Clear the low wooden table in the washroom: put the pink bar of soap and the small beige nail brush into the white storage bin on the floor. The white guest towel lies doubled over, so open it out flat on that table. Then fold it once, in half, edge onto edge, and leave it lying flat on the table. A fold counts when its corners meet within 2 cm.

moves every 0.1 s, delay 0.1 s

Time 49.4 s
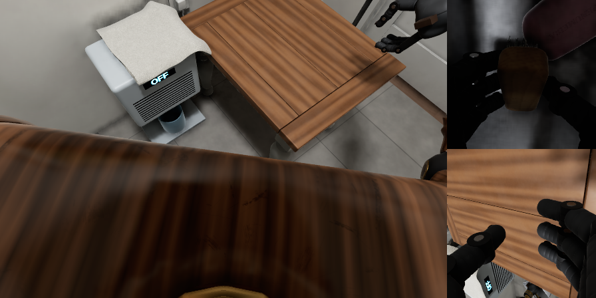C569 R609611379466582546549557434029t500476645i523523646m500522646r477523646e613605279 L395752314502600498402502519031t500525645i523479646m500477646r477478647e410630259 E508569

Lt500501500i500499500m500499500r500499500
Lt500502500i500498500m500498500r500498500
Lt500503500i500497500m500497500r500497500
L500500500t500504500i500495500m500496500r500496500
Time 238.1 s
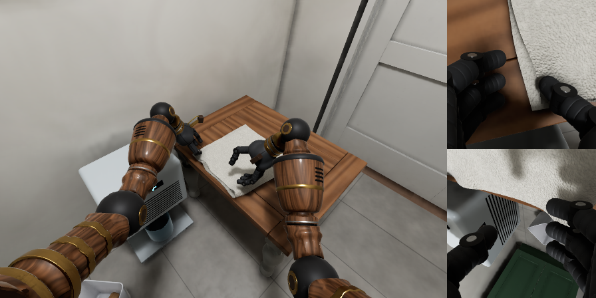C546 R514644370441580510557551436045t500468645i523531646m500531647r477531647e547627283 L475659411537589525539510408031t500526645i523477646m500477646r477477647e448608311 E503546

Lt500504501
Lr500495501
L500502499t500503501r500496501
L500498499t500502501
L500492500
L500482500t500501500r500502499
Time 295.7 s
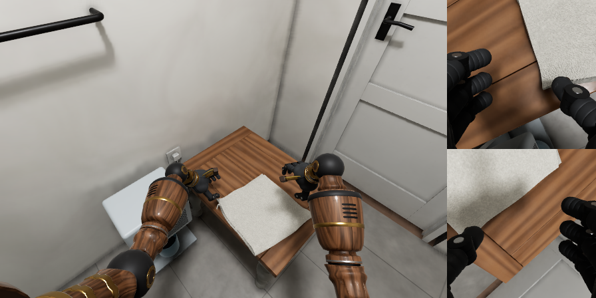C546 R565670373488590542479456587071t500455645i523544647m500544647r477544647e568637266 L493696388552579532521524405056t500538645i523465647m500465646r477464647e453629287 E503546

R473528482498493507500
R474527482498493507500
R474526482498494507500
R475524482498495507500
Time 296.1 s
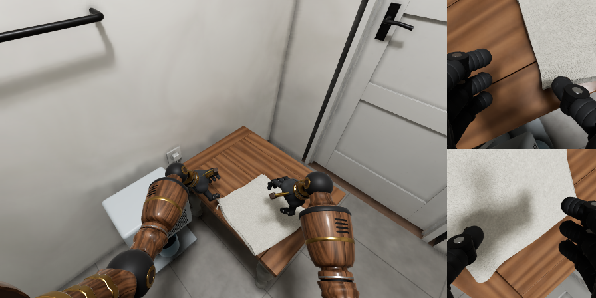C546 R552682365475589538474456586071t500455645i523544647m500544647r477544647e563639259 L493696388552579532521524405056t500538645i523465647m500465646r477464647e453629287 E503546

R476522483499495507500
R478521483499496507500
R479520483499497506500
R480518484499497506500
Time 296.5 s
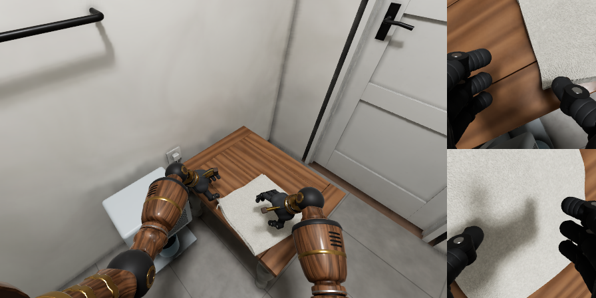C546 R542692357464587534473456586071t500455645i523544647m500544647r477544647e560641253 L493696388552579532521524405056t500538645i523465647m500465646r477464647e453629287 E503546

R481516485499497506500
R484515486499497505500
R486513488500498504500
R488512489500498503500
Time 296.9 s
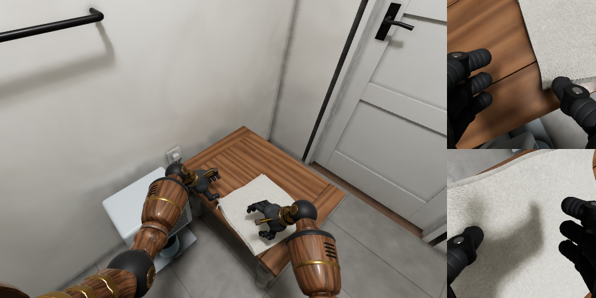C546 R534699351456584531473455585071t500455645i523544647m500544647r477544647e557641248 L493696388552579532521524405056t500538645i523465647m500465646r477464647e453629287 E503546

R492515493500499502500
R497517498
R500515500
R501510500
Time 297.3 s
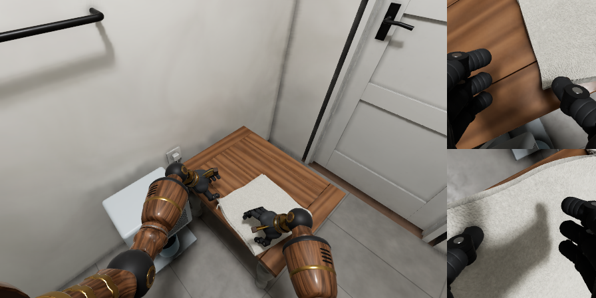C546 R531706348453583530473454585071t500455645i523544647m500544647r477544647e555642246 L493696388552579532521524405056t500538645i523465647m500465646r477464647e453629287 E503546

R501506500
R500504500
R500503500
hold
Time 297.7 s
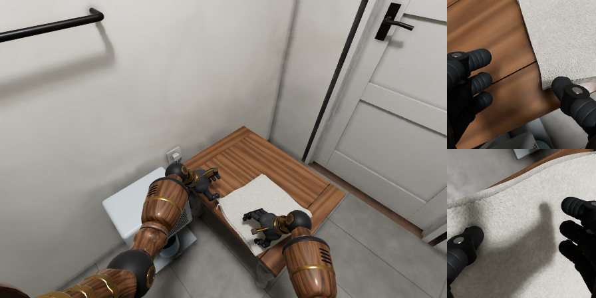C546 R531709349453583530473454585071t500455645i523544647m500544647r477544647e556642247 L493696388552579532521524405056t500538645i523465647m500465646r477464647e453629287 E503546

hold
R502501500
R503501500
R506501499500500500500t500498500
R509501499
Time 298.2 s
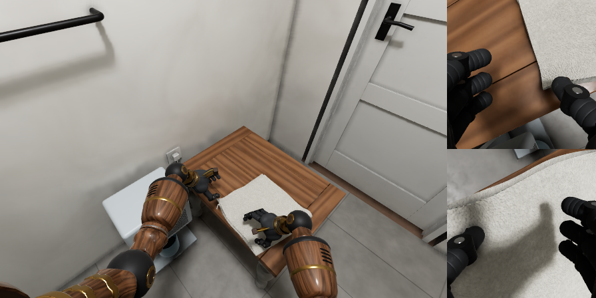C546 R532709349453583530473454585070t500456645i523544647m500544647r477544647e556642247 L493696388552579532521524405056t500538645i523465647m500465646r477464647e453629287 E503546

R512501498
R513501498
R512501498t500497500
R511501498
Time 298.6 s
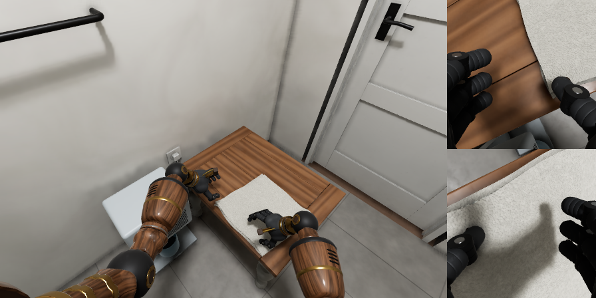C546 R536709348453583530474454585070t500456645i523544647m500544647r477544647e560642247 L493696388552579532521524405056t500538645i523465647m500465646r477464647e453629287 E503546

R510501498t500496500
R508501499
hold
R502501499t500496500
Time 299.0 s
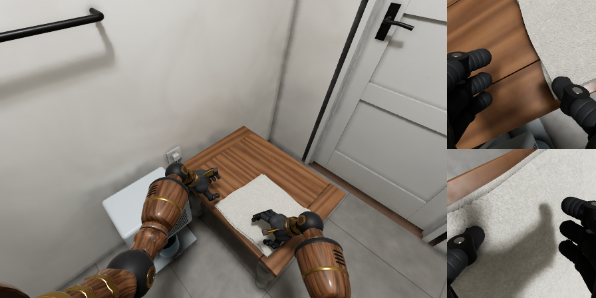C546 R540709348453583530474454585071t500456645i523544647m500544647r477544647e563642247 L493696388552579532521524405056t500538645i523465647m500465646r477464647e453629287 E503546

Rt500495500
hold
R501500499 L500499500t500502500i500497500m500497500r500497500
R501496499 L498495499
R501492499t500492500i500503500m500503500r500503500 L496491497t500504500i500496500m500496500r500496500
R503487498 L494487496t500504500i500495500m500495500r500496500
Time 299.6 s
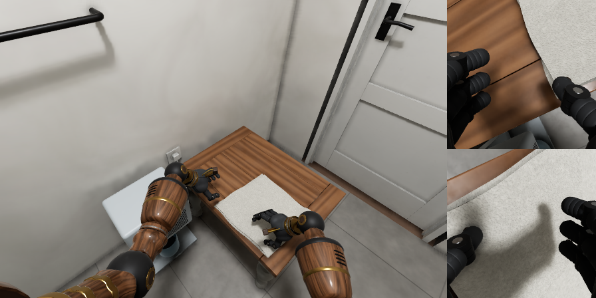C546 R540708347453583530473454585073t500453645i523544647m500544647r477544647e563642246 L492694388552579532521524405059t500539645i523463647m500463646r477462647e453629286 E503546

R506483497i500505500m500505500r500505500 L493484495t500504500i500496500m500496500
R508478495t500499500 L491481494t500505500i500495500m500495500r500495500
R510472494t500499500i500505500m500505500r500505500 L490478493
R512467493t500498500i500504500m500504500r500504500 L490477492t500506500i500495500m500495500r500494500
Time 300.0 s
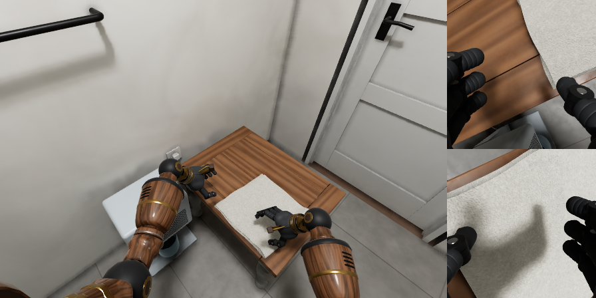C546 R543699346453583530473454585083t500448645i523548647m500548647r477548647e565642243 L488687386552579532521524405068t500543645i523458647m500458647r477458647e451632282 E503546

R514465492i500504500m500504500r500504500 L490476493t500504500r500496500
R514463492t500496500i500505500m500505500r500504500 L489476493t500506500i500494500m500494500r500494500
R514461492i500503500m500503500 L489476493i500496500m500496500r500496500
R514462492t500494500i500505500m500505500r500505500 L489477493t500506500i500494500m500494500r500494500
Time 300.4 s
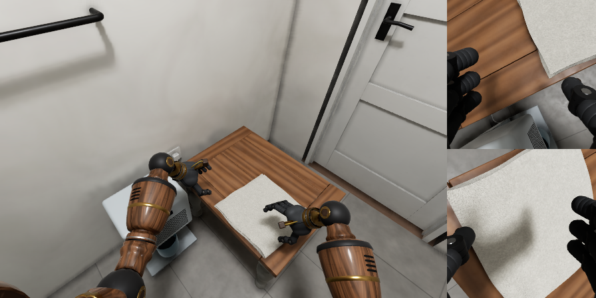C546 R549683342453583530473454585090t500446645i523553647m500553647r477553647e572642240 L484676383552579532521525405078t500549645i523453647m500453647r477452647e449634278 E503546

R514464492t500496500i500503500m500503500r500503500 L490478493t500504500i500497500m500497500r500497500
R513467493t500494500i500506500m500506500r500506500 L492480494t500506500i500494500m500494500r500494500
R511471494t500497500i500503500m500503500r500503500 L492482495t500503500i500497500m500497500r500498500
R509476495t500494500i500506500m500506500r500506500 L493486496t500507500i500494500m500494500r500494500
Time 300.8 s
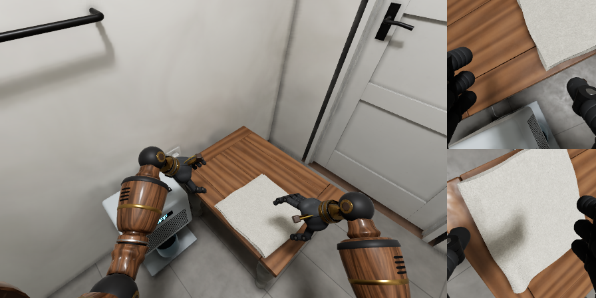C546 R555668339453583530473454585100t500441645i523558647m500558647r477558647e583640238 L480667380552579532521525405089t500554645i523447647m500447647r477447647e445635276 E503546

R507482496 L496490496m500495500
R504490498 L498494498
Rm500501499
hold
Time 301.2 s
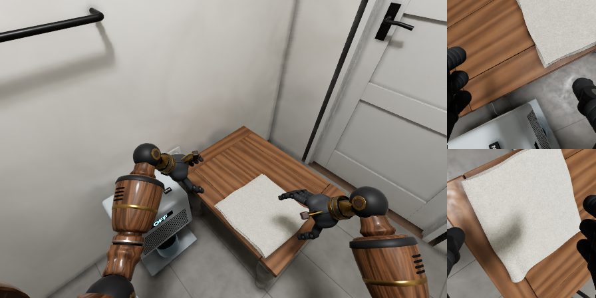C546 R557662338453583530473454585109t500436645i523563647m500563647r477562647e590638238 L478663379552579532521524405099t500559645i523443647m500442647r477443647e443635276 E503546

hold
hold
hold
hold
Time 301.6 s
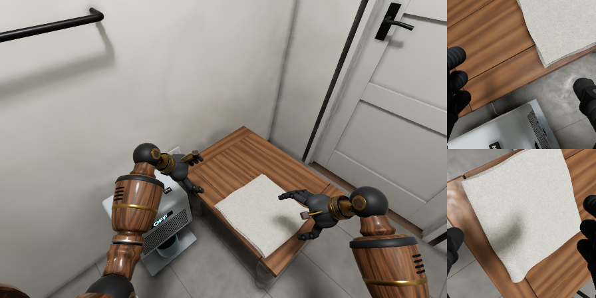C546 R557662338453583530473454585109t500435645i523563647m500562646r477562647e590638238 L478663379552579532521524405100t500559645i523443647m500442647r477443647e443635276 E503546

hold
hold
hold
hold
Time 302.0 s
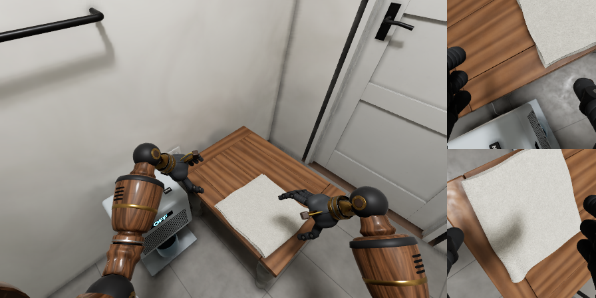C546 R557662338453583530473454585110t500435645i523563647m500562646r477562647e590638238 L478663379552579532521524405100t500559645i523443647m500442647r477443647e443635276 E503546

done
